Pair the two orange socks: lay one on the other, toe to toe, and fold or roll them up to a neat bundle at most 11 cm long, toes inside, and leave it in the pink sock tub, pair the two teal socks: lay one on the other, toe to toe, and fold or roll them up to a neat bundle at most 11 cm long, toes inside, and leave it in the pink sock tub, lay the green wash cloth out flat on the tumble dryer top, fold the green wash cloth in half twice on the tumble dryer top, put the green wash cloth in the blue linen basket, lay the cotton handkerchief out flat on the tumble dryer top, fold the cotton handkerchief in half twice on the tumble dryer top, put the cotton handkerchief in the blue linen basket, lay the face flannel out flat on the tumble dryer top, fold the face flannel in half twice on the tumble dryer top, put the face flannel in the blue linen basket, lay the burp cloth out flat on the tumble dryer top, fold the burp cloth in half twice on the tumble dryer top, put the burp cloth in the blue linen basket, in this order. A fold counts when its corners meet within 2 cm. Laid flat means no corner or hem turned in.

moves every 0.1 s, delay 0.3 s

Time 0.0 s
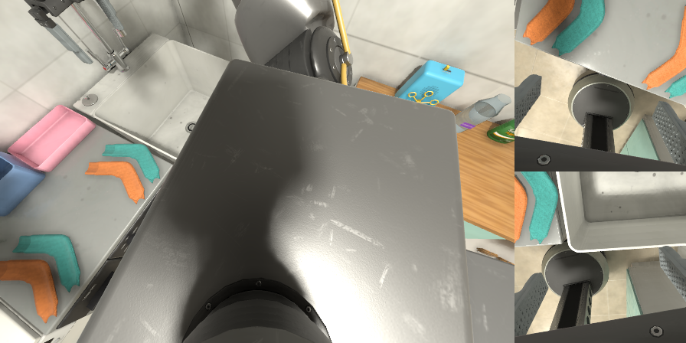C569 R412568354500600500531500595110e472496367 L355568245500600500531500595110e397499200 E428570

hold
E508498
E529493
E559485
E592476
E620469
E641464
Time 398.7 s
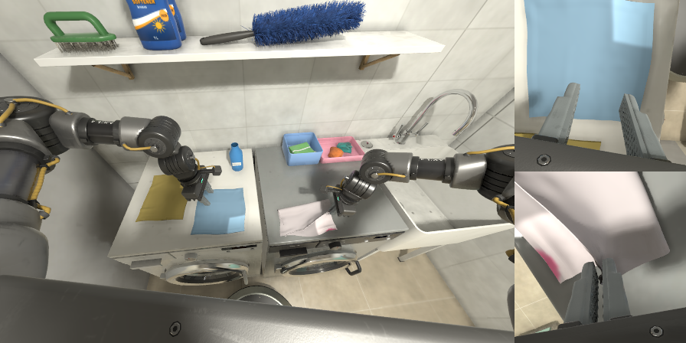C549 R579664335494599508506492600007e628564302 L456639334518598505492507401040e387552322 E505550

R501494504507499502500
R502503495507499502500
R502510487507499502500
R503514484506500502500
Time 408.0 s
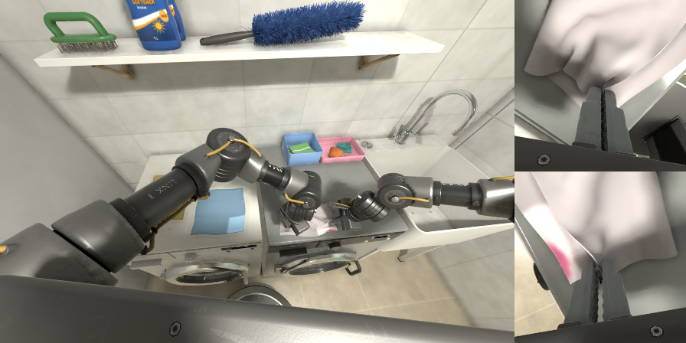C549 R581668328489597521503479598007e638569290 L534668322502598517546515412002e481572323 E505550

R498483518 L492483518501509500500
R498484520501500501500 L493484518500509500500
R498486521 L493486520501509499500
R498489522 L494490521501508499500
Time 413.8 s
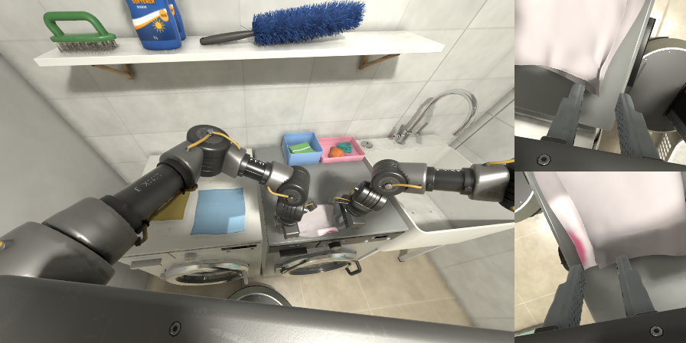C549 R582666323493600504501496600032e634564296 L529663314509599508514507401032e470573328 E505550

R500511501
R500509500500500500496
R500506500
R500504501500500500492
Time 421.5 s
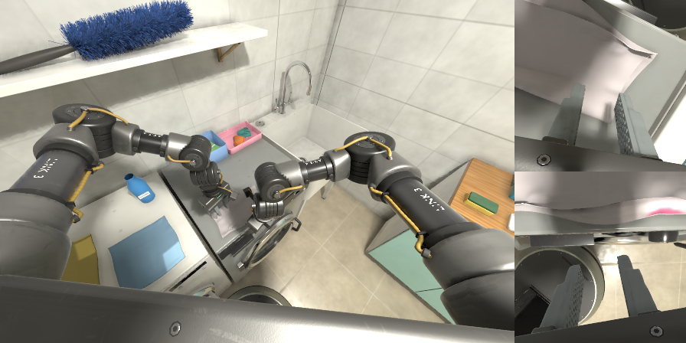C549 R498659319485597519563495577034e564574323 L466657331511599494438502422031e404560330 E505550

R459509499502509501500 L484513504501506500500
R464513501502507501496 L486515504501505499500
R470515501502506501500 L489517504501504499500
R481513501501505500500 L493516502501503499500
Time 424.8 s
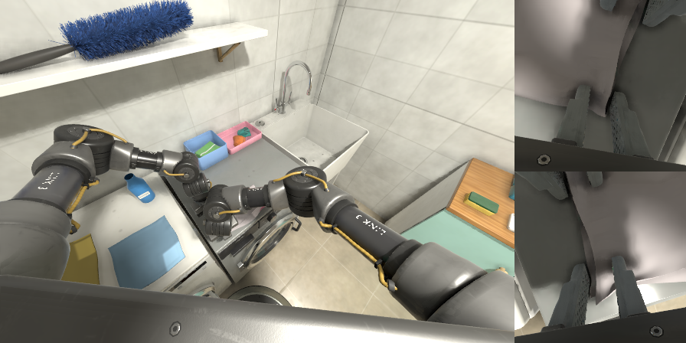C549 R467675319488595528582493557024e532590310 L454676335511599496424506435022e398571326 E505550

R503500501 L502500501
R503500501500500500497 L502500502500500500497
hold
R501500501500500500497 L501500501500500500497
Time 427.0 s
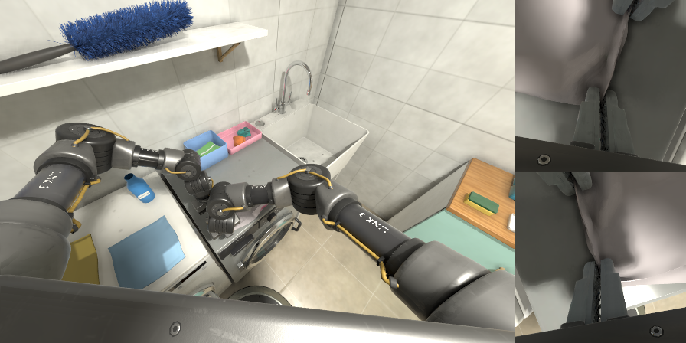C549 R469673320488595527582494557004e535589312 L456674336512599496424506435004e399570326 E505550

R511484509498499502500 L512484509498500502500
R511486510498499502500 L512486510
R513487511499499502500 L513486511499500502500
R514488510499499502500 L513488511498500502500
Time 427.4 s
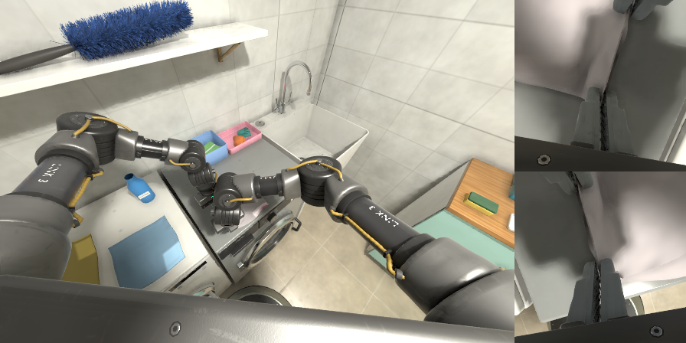C549 R472666323485595526581497559004e540585315 L459667339509599494424503435004e404564329 E505550

R514489511499498501500 L515489512499500502500
R515491512498498501500e519491506 L515490512499500502500
R515492512498499502500e520490506 L515491512
R515492512499499502500e521492505 L515493512499500501500
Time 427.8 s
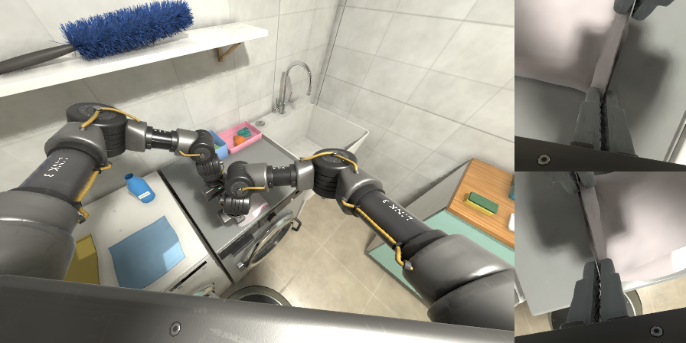C549 R477661327482595523580501560004e549581319 L465661344507599491424499435004e411560332 E505550

R515494513499498502500 L516494512499500502500
R515497513498498502500 L516497513498500502500
R516500513498498502500 L516500513498500502500
R516503513498498502500 L516503513498500502500
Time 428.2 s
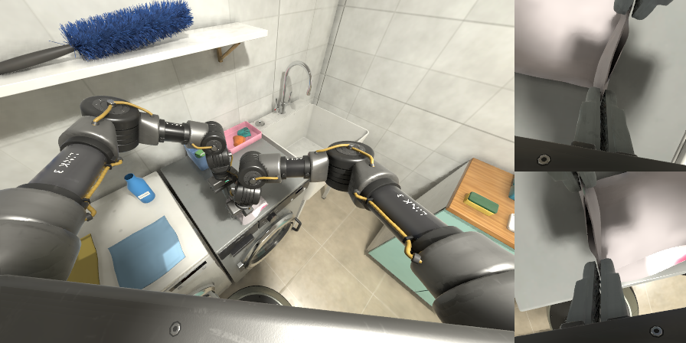C549 R483657332479596521579503562004e557578321 L471658349505599490424497435003e419558334 E505550

R516505512498499503500 L515505513499500503500
R515508512498499503500 L514508512499500503500
R514509511498499503500 L514509511498500503500
R512510509498498502500 L512510509
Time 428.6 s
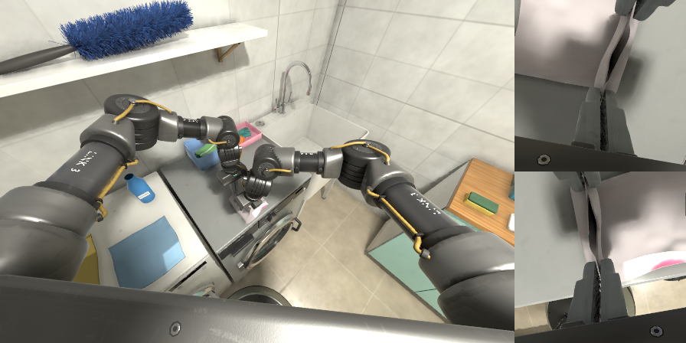C549 R490657338476595518577507564004e566578322 L478657354502599487424493435003e431558336 E505550

R510510507499499502500 L510511507499500502500
R505509504 L506508505
R503506503 L503505503
L501503501500500500500
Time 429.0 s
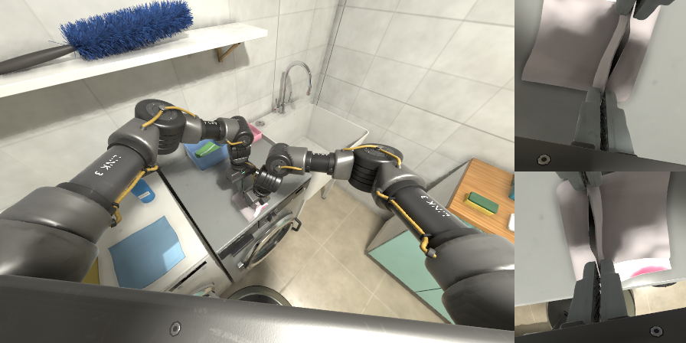C549 R496661342472595514575512565004e573580321 L483661359498599484425488435003e444562335 E505550

hold
R500500499499499500500
hold
R500500500500500500500
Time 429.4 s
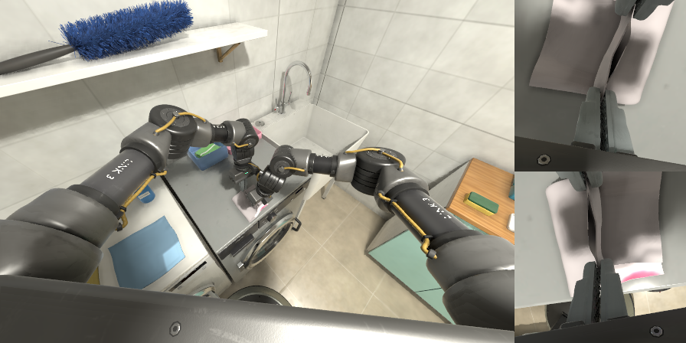C549 R497663344471595514575513565004e575582320 L485664361497599484425487435003e449564335 E505550

hold
hold
R501501501 L501501501
R503503502 L502503502499500500500
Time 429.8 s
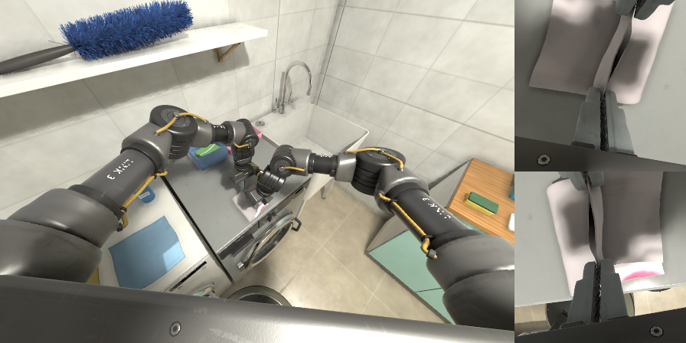C549 R497663344471595513574514565004e575582320 L485664360497599484425487435003e449564335 E505550

R506505504499499501500 L505505504499500501500
R508507506499498501500 L507507506
R508509507499498501500 L508509506500500501500
R508509507 L507510506500500501500
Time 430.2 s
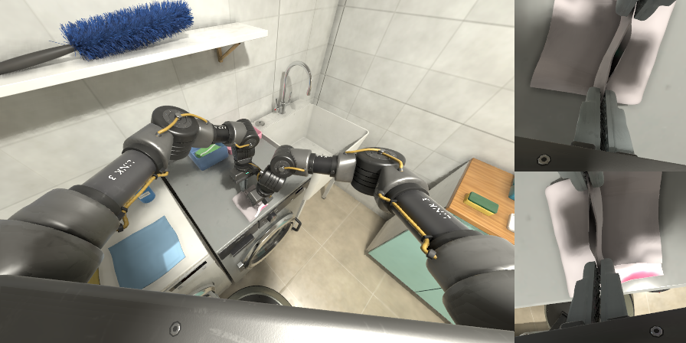C549 R498664344471595513575514565004e575582320 L486664361497598483425486435003e451565334 E505550

R507509506500499501500 L506510506500500501500
R507510506 L506510506499500501500
R507511505499500501500 L506511505
R507510505 L507509505500500501500
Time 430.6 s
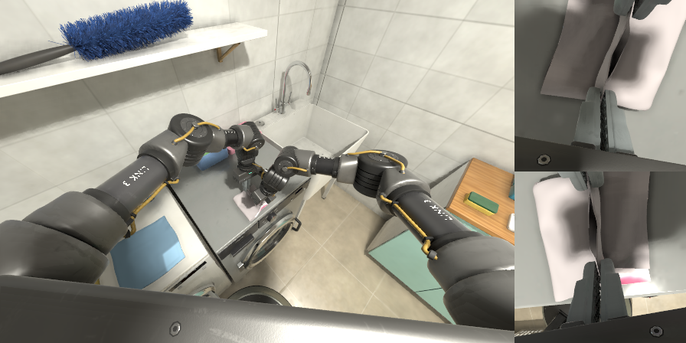C549 R501667347469595511573515567004e577584319 L488668363495598482425485435003e459569332 E505550

R505508504 L506507504
R503505502 L504505503
L501503502
R500501500
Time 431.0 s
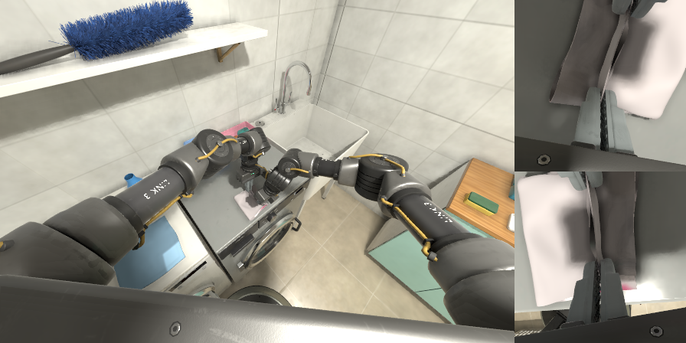C549 R504672349468594510572517567004e578586318 L491672366494598481425483436003e471576326 E505550

hold
R500500500
R500499500500500500514 L500500500500500500514
R500499501500500500504 L501500501500500500505
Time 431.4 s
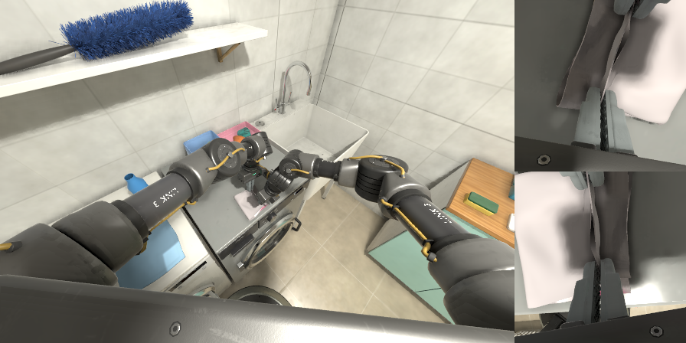C549 R505673350468594511572517567004e579587318 L492673367494598481426483435003e475579324 E505550

R501499501500500500512 L502499502500500500513
R503498502 L503499502501500499500e499497502
R504498503501500499510 L504498503501500499510e498496502
R505498504502500498500 L504498504502500498500e497497502
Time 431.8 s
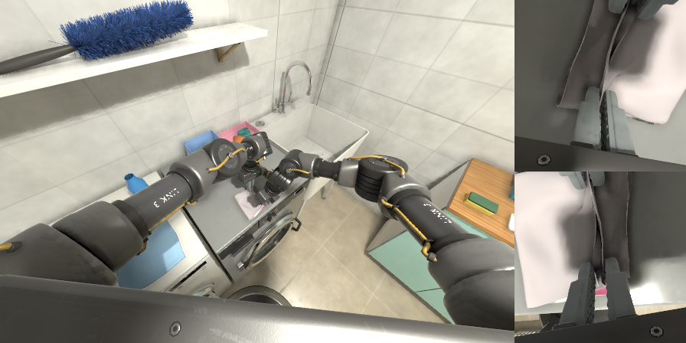C549 R505673350468594511572517567017e579586318 L492673367494598481426483435012e475579324 E505550

R505498504503500497507 L505498504502500497507e496497503
R506496505503500496500 L504497504503500496500e489493507
R504494504503500496500 L504494504504500496500e484490510
R503491503504500496500 L503490503503500496500
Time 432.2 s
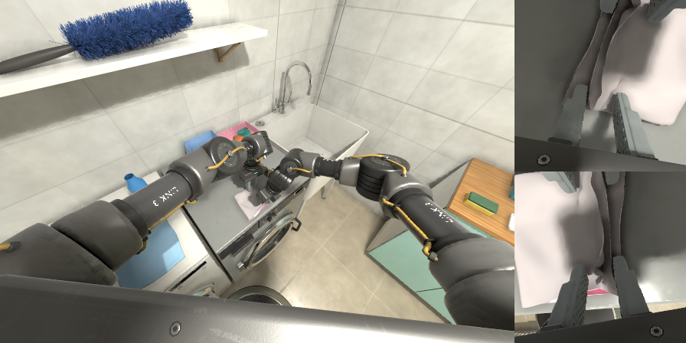C549 R506672352470595512573514567032e579586318 L494673368496598483425486435032e474578324 E505550

R502489501503500497500 L502488502502500497500
R501487501502500497500e500488504 L501487501502500498500
R501487501e497488505 L501487500502500498500
R500490500501500499500 L501490500501500498500
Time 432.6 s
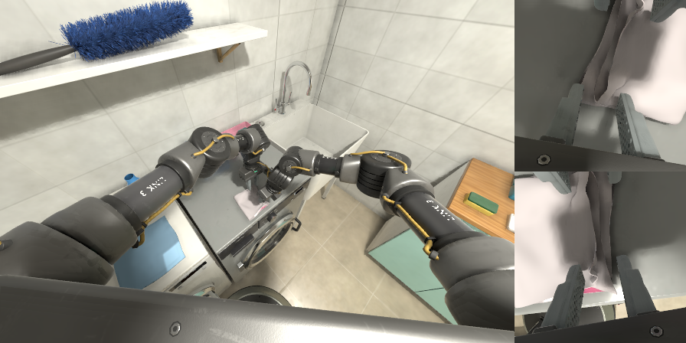C549 R508670353475595517573507568033e579583319 L495670369502599487425493435033e468575328 E505550

R499493500501500499500 L500492500
R500497499 L500496500
hold
hold
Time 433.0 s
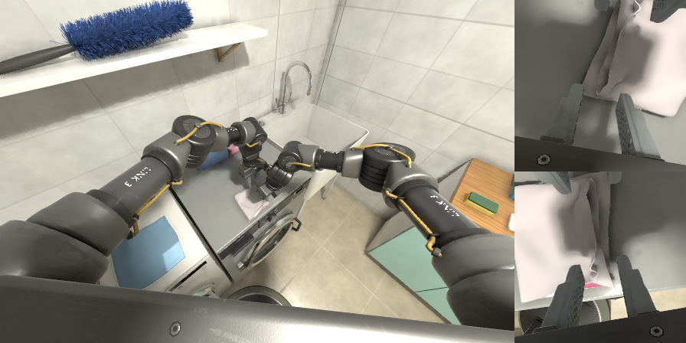C549 R509665354477595519573504568033e579579320 L496665370504599490424496435033e461569332 E505550

hold
R498500498499500499503 L497496498501500500504
R497500496498500497495 L492491496502500500500
R495500493497501496500 L483485493502500500500
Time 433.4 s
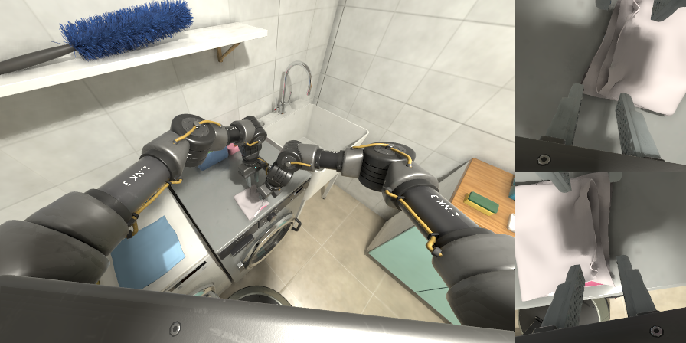C549 R508664353478596519573503568033e578578321 L496664370504599490424496435033e460568332 E505550

R494500492497502495488 L476482489502500500500
R494500492497502494500 L471481486503500500500
R496500492497501494497 L469482484503500500500
R496501493497501495500 L468484483502498500500
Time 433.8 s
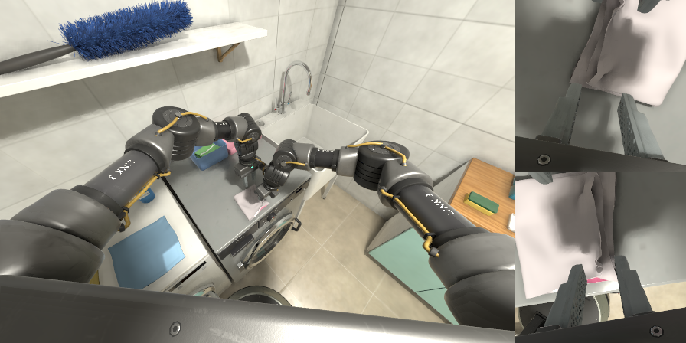C549 R507664351482597516574503567024e575578321 L491660368504600492424498435037e451565334 E505550

R496502494497501496500 L468486483500496499500
R497503495497501497500 L468487483500495499500
R497503495497500498500 L467489483499494499500
R497504496498500498500 L466490482499493498500
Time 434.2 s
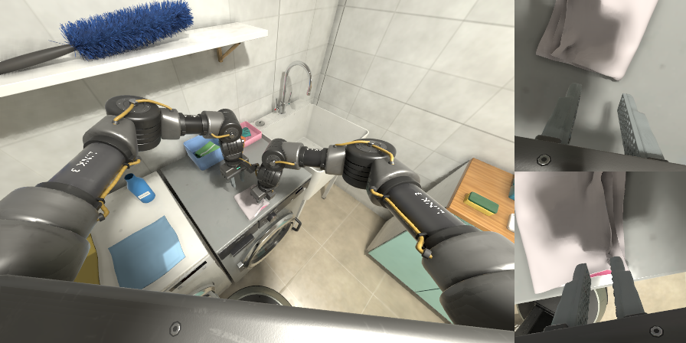C549 R505665348490599513575500566021e568577322 L478653361504600496426501433037e430559336 E505550

R497504497499500498497 L466491481499493498505
R497504497499500498500 L466492481499494499500
R498505497498500498506 L466493481499495499500
R499505497498500498500 L466493481499495499497
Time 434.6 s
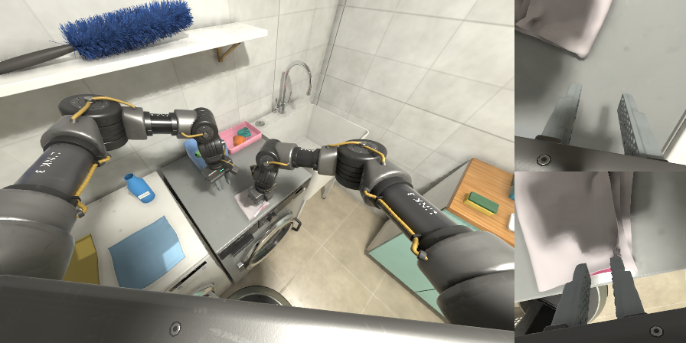C550 R504666346493599509576499565021e563577321 L464648354507600497432502426037e411556333 E505550

R499505497499500498500 L467493482500494499500
R498505497499500498500 L468494483500495499500
R498505498 L470494483499495499500
R499503498499500499500 L477495487499497499500
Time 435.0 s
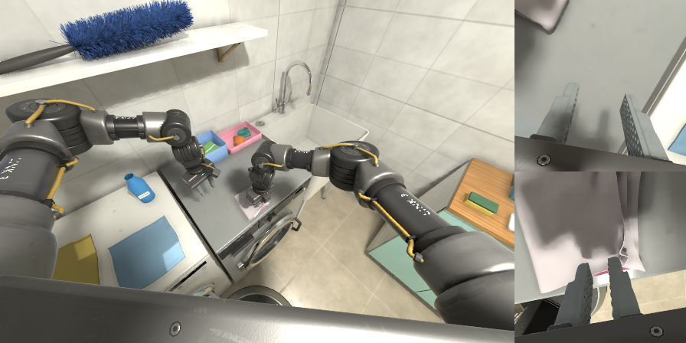C549 R503668345496600507576499565017e559578321 L450645346509600497439503421041e394555326 E505550

R500502499 L486497492500498499500
R500503500 L494499497
R501504500
R501505500 L500500500
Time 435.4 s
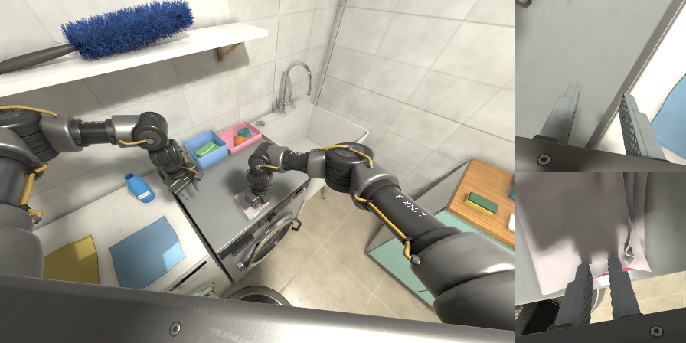C549 R503670345498600505576498565017e557579321 L439643340511599497443504418039e381554318 E505550

R500507500
R500508500
R500507500
R500506500
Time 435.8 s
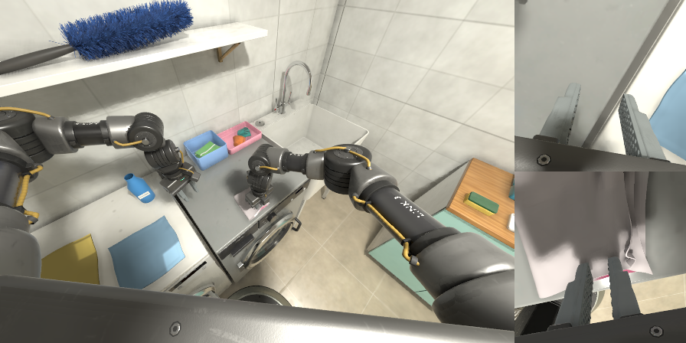C549 R502672345498600505576498565017e556580320 L437643339511599497444504417039e379554316 E505550

R500505500500500500504
R501502500
R501500501500500500509
R502500502
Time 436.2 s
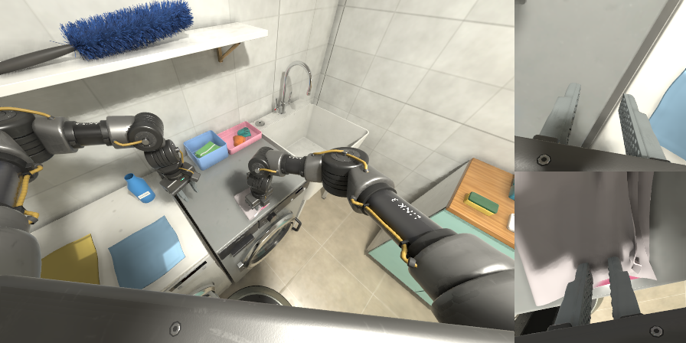C549 R502675345498600505576498565017e555582319 L437643339511599497444504417039e379554316 E505550

R502500502500500500505
R503500502
R503500502500500500505
R503500502
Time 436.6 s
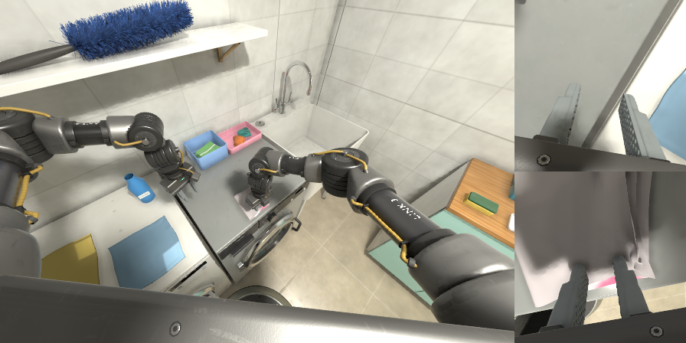C549 R503675345498600505576498565031e555582319 L438643339511599497444504417039e379554316 E505550

R502500501500500500505
R502500501
R502500502500500500505
R503500502
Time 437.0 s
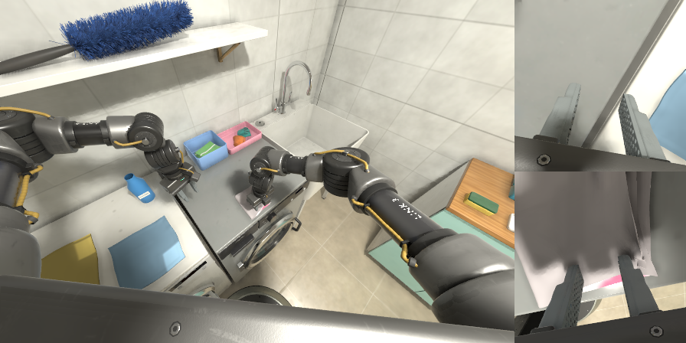C549 R504675346498600505576498565040e556582320 L438643339511599497444504417039e379554316 E505550

R503500502500500500506
R503500502
R502500502
R502500501
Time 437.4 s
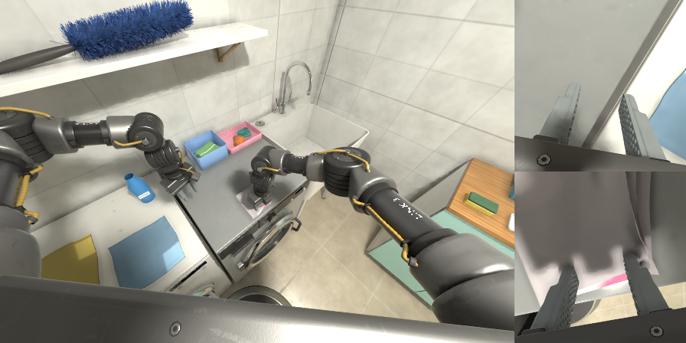C549 R505675347498600505576498565051e556582320 L438643339511599497444504417039e379554316 E505550

R502499501
R502496501
R501492500500500500506
R500488500
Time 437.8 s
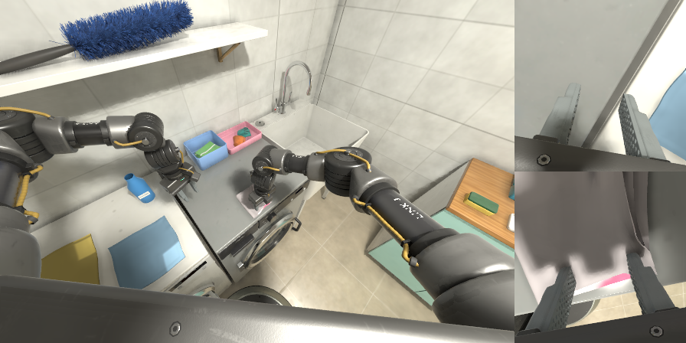C549 R506675347498600505576498565051e557582320 L438643339511599497444504417039e379554316 E505550

R499485500
R500484500
R500485500500500500497e504488503
R501492500
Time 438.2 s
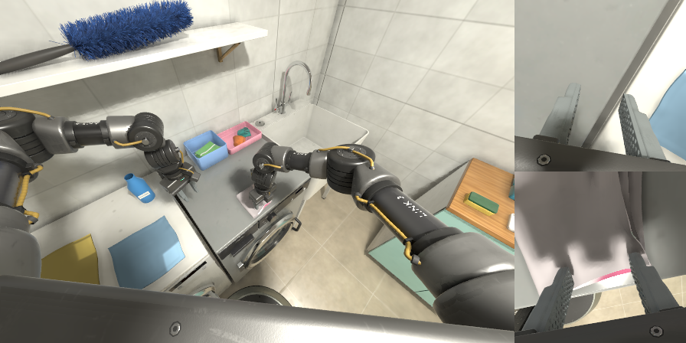C549 R506671348498600505576498565057e558580320 L437643339511599497444504417039e379554316 E505550

hold
R500500500
hold
hold
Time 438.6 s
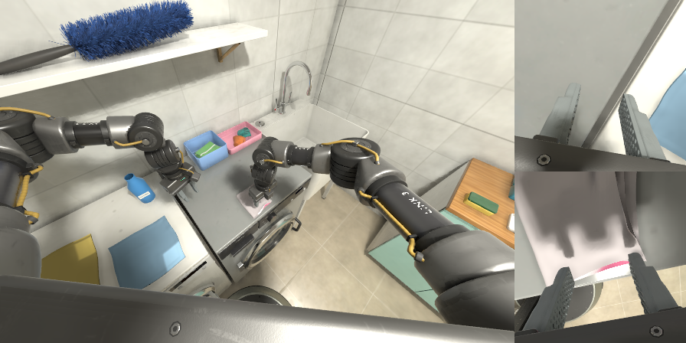C549 R506667348498600505576498565054e559576322 L437643339511599497444504417039e379554316 E505550

hold
R497500499500500500503
R494500499500500500493
R488501498501500499500
R483501498501499498484
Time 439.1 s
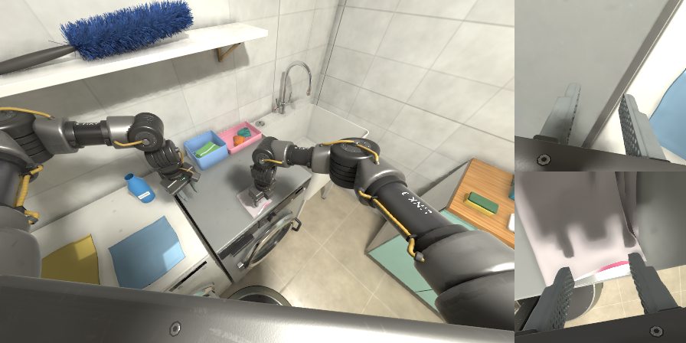C549 R506667348498600505576498565054e559576322 L438643339511599497444504417039e379554316 E505550

R480501498501499498500
R479500498501499498494
R479501497501500498500
R480501498501500498495
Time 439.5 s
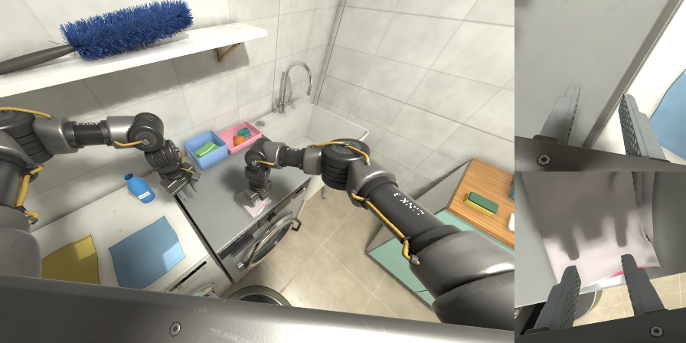C549 R500667347500600506575496566041e553577321 L437643339511599497444504417039e379554316 E505550

R481501498501499498500
R481500498
R485500498501500499500
R491500499501500499500
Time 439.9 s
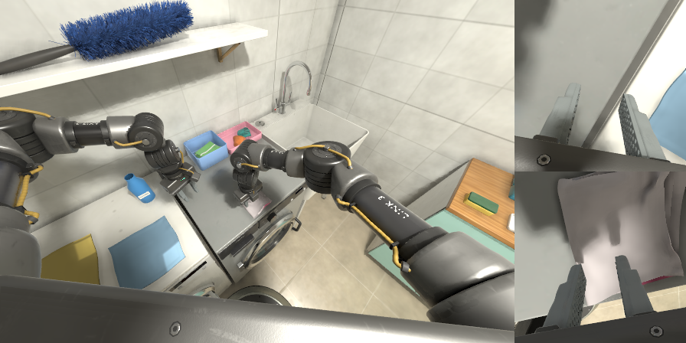C549 R492668346503600507575493566030e542577318 L437643339511599497444504417039e379554316 E505550

hold
R499500500500500500503
hold
hold
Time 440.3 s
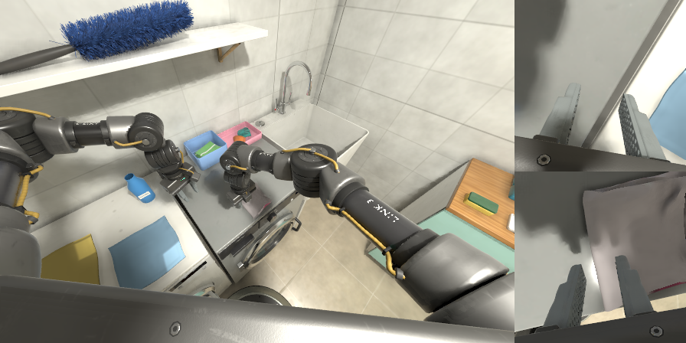C549 R487668346504600508574491567030e534577316 L438643339511599497444504417039e379554316 E505550

R500500499501500500496
hold
hold
hold
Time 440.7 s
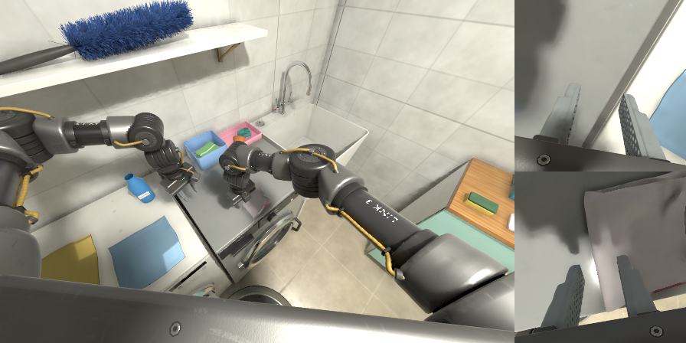C549 R486668346504600508574491566033e533577316 L438643339511599497444504417039e379554316 E505550

hold
R500502500
R500504500
R500506500
R501508500
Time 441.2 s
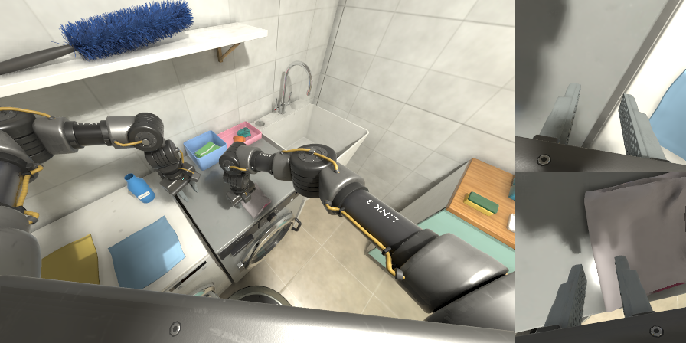C549 R486668346504600509574491566029e534577316 L437643339511599497444504417039e379554316 E505550

R501510500
R500510500
R500509500
R500509500
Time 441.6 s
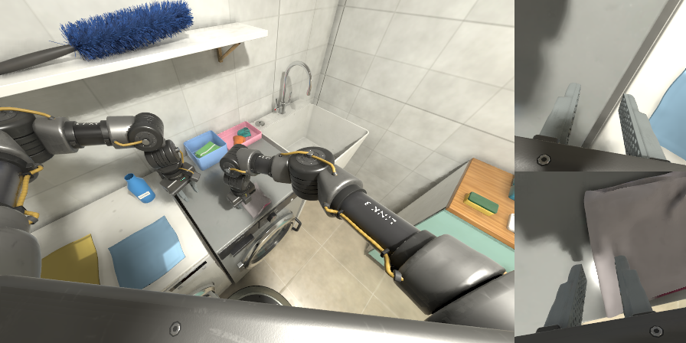C549 R486671346504600509574491566029e533578315 L438643339511599497444504417039e379554316 E505550

R500507500
R500505500
hold
R500501499
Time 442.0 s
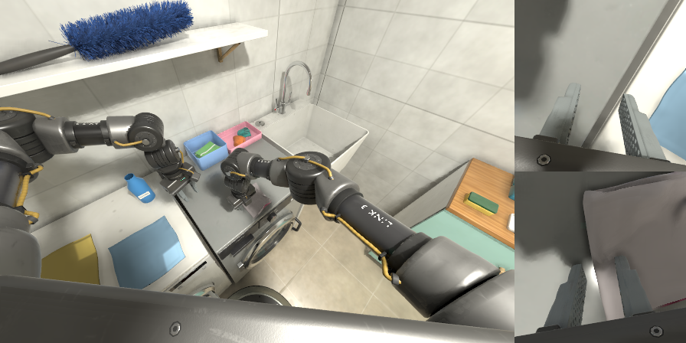C549 R486675346504600509574491566029e532581314 L438643339511599497444504417039e379554316 E505550

hold
hold
hold
R500500501500500500497
R501500501
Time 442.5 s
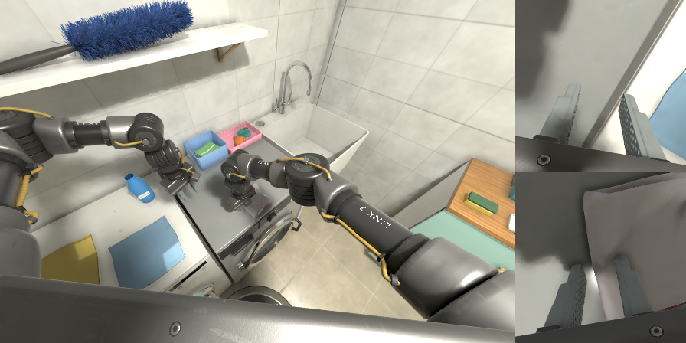C549 R486676346504600509574491566029e531582313 L438643339511599497444504417039e379554316 E505550

R502499501
R503499502500500500497
R502500502500500500497
R502500502
R502499501500500500497
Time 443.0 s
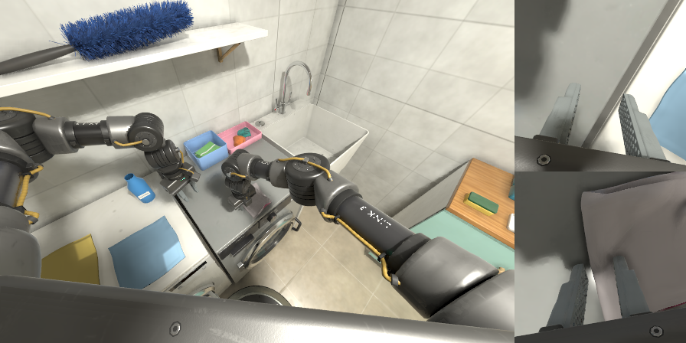C549 R487676346504600509574491566026e532582313 L438643339511599497444504417039e379554316 E505550

R502499501
R502500502500500500497
R502500502
R502500501500500500497
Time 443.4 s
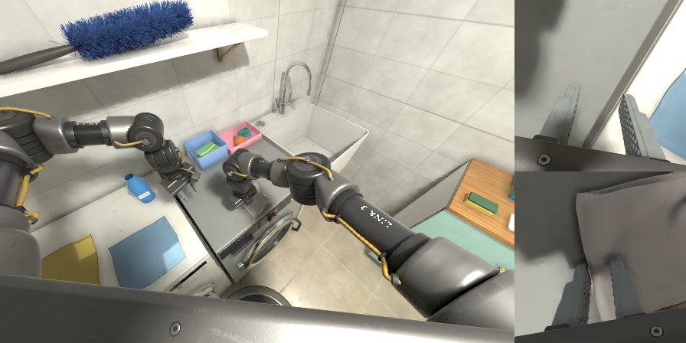C549 R488676347504600509574491566020e532581314 L438643339511599497444504417039e379554316 E505550

hold
R501499500500500500497
R500499500
R500500500500500500497
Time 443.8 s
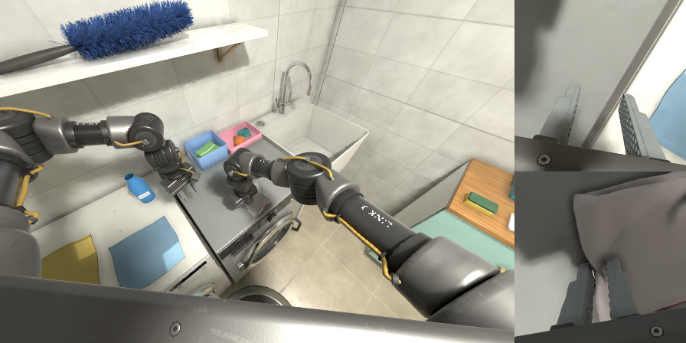C549 R488676347504600509574491566015e532581314 L438643339511599497444504417039e379554316 E505550

hold
R500500500500500500497
hold
hold
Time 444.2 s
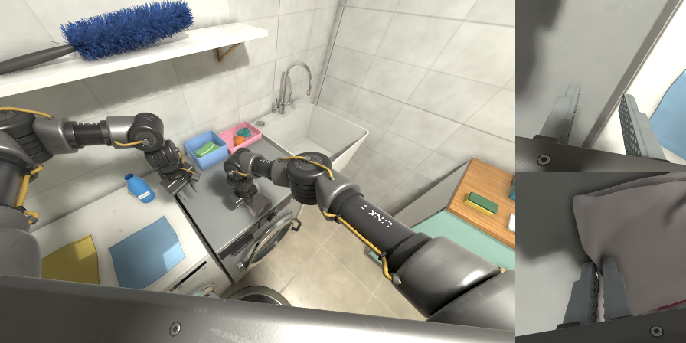C549 R488675347504600509574491566008e533581314 L438643339511599497444504417039e379554316 E505550

hold
hold
R501501500500500500507
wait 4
R501499501499499501500
R502495502
R504488503499499501500
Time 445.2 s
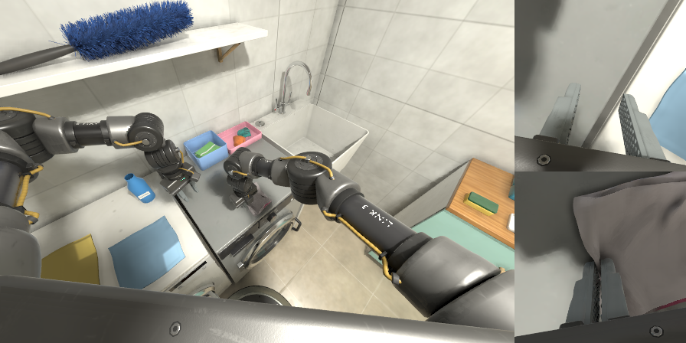C549 R488675348504600509574491566005e533581314 L438643339511599497444504417039e379554316 E505550

R505483504499498501507
R505478506498495501500e511481508
R505475508499491501500
R504473508499488501500
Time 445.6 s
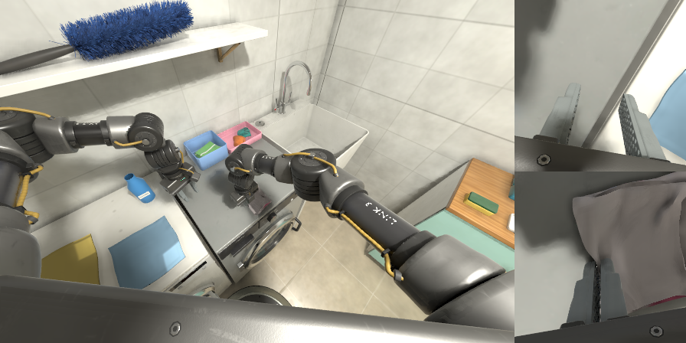C549 R489672348503600508573493568004e535580315 L438643339511599497444504417039e379554316 E505550

R503473509499487500500
R503473510500486500500
R502473511500486500500
R501473512500485500500e498475504
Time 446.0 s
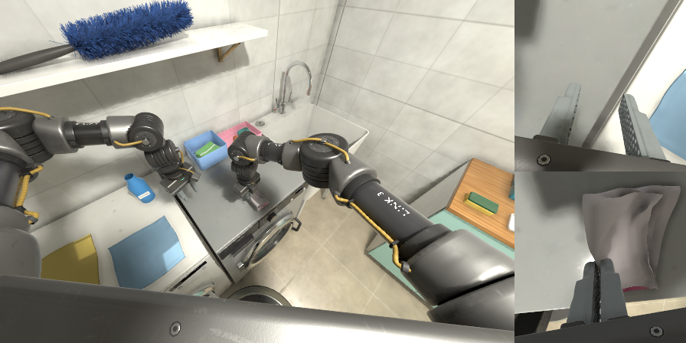C549 R491661352500600506563495577003e539572319 L438643339511599497444504417039e379554316 E505550

R499476512500484500500e495475502
R499483510501483500500e498480501
R499489508502483500500
R499492506503482500500
